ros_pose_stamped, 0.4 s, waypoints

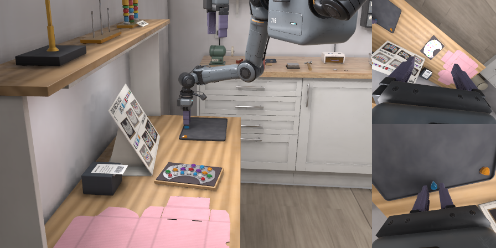R 262 -585 43, 0 0 -100, 47 88 0, 28. L 316 -57 539, 0 0 -100, 0 100 0, 94. Base. Camera 856 1317 709, -28 -90 -32, -95 30 -1
right_pose: {position: {x: 0.2620, y: -0.5855, z: 0.0429}, orientation: {x: 0.240, y: 0.971, z: 0.000, w: 0.002}}
right_gripper: {position: 0.0276}
left_pose: {position: {x: 0.3156, y: -0.0566, z: 0.5395}, orientation: {x: 0.000, y: -1.000, z: 0.000, w: 0.000}}
left_gripper: {position: 0.0940}
base: {forward: 0.0000, left: 0.0000, turn_left: 0.000}

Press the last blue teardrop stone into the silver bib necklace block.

right_pose: {position: {x: 0.2614, y: -0.5866, z: 0.0379}, orientation: {x: 0.239, y: 0.971, z: -0.001, w: 0.003}}
left_pose: {position: {x: 0.3155, y: -0.0565, z: 0.5395}, orientation: {x: 0.000, y: -1.000, z: 0.000, w: 0.000}}
base: {forward: -0.0003, left: 0.0002, turn_left: 0.000}
